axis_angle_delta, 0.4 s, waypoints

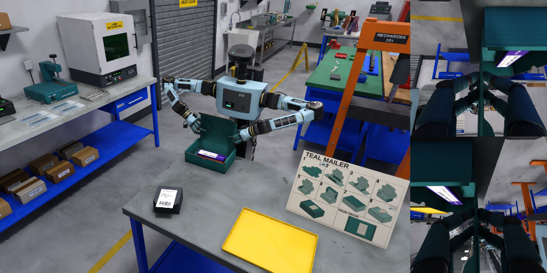R 382 -98 135, 0 82 -57, -100 0 0, 0, tips 19 -11 128, 19 4 127, -19 5 127, -19 -14 127. L 381 85 135, 0 -82 -57, 100 0 0, 0, tips 19 11 127, 19 -3 127, -19 -4 126, -19 13 127. Base. Camera 1663 538 950, -77 -38 -51, -45 89 2

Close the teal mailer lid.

right position: 0.4 -0.6 0.0; rotation: -0.81 0.19 -0.56 0.5; thumb: 0.0 -0.1 0.0; index: 0.0 0.1 0.0; middle: 0.0 0.1 0.0; ring: 0.0 -0.1 0.0
left position: 0.6 0.4 0.1; rotation: 1.00 0.02 -0.06 0.1; thumb: 0.0 0.1 0.0; index: 0.0 -0.1 0.0; middle: 0.0 -0.1 0.0; ring: 0.0 0.1 0.0
base: 0.0 0.0 0.0
